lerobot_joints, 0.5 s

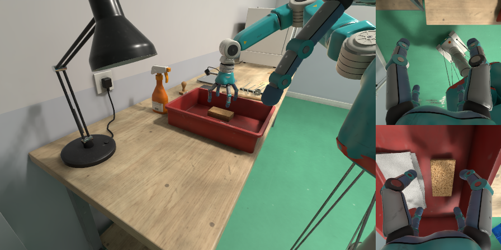R joints 63 119 -94 107 -74 59 -3, 254 -620 99, -1 -1 -100, -100 2 1, 105, tips 0 -59 123, 59 0 123, 0 59 123, -59 0 123. L joints 119 24 -76 70 -62 98 -16, 418 -29 362, 0 0 -100, 0 -100 0, 126, tips 0 73 123, 73 0 123, 0 -73 123, -73 0 123. Torso joints 472. Camera 610 115 422, -23 -83 -50, -97 24 5
{"right_j1.pos": 63.1, "right_j2.pos": 119.5, "right_j3.pos": -93.9, "right_j4.pos": 107.5, "right_j5.pos": -74.3, "right_j6.pos": 58.7, "right_j7.pos": -2.8, "right_grip.pos": 83, "right_thumb_x.pos": 0.0, "right_thumb_y.pos": -59.1, "right_thumb_z.pos": 122.8, "right_index_x.pos": 58.7, "right_index_y.pos": 0.0, "right_index_z.pos": 123.4, "right_middle_x.pos": 0.0, "right_middle_y.pos": 59.1, "right_middle_z.pos": 123.3, "right_ring_x.pos": -59.1, "right_ring_y.pos": 0.0, "right_ring_z.pos": 123.1, "left_j1.pos": 119.4, "left_j2.pos": 24.1, "left_j3.pos": -75.5, "left_j4.pos": 70.1, "left_j5.pos": -61.9, "left_j6.pos": 98.5, "left_j7.pos": -16.3, "left_grip.pos": 100, "left_thumb_x.pos": 0.0, "left_thumb_y.pos": 72.7, "left_thumb_z.pos": 123.1, "left_index_x.pos": 72.8, "left_index_y.pos": 0.0, "left_index_z.pos": 123.1, "left_middle_x.pos": 0.0, "left_middle_y.pos": -72.8, "left_middle_z.pos": 123.1, "left_ring_x.pos": -72.8, "left_ring_y.pos": 0.0, "left_ring_z.pos": 123.1, "t1.pos": 472.3}

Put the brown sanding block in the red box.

{"right_j1.pos": 68.8, "right_j2.pos": 122.2, "right_j3.pos": -79.1, "right_j4.pos": 109.4, "right_j5.pos": -70.5, "right_j6.pos": 77.6, "right_j7.pos": 2.5, "right_grip.pos": 83, "right_thumb_x.pos": 0.0, "right_thumb_y.pos": -59.3, "right_thumb_z.pos": 122.8, "right_index_x.pos": 59.1, "right_index_y.pos": 0.0, "right_index_z.pos": 123.4, "right_middle_x.pos": 0.0, "right_middle_y.pos": 59.4, "right_middle_z.pos": 123.3, "right_ring_x.pos": -59.6, "right_ring_y.pos": 0.0, "right_ring_z.pos": 123.0, "left_j1.pos": 119.4, "left_j2.pos": 24.1, "left_j3.pos": -75.5, "left_j4.pos": 70.1, "left_j5.pos": -61.9, "left_j6.pos": 98.4, "left_j7.pos": -16.3, "left_grip.pos": 100, "left_thumb_x.pos": 0.0, "left_thumb_y.pos": 72.7, "left_thumb_z.pos": 123.1, "left_index_x.pos": 72.8, "left_index_y.pos": 0.0, "left_index_z.pos": 123.1, "left_middle_x.pos": 0.0, "left_middle_y.pos": -72.8, "left_middle_z.pos": 123.1, "left_ring_x.pos": -72.8, "left_ring_y.pos": 0.0, "left_ring_z.pos": 123.1, "t1.pos": 472.3}
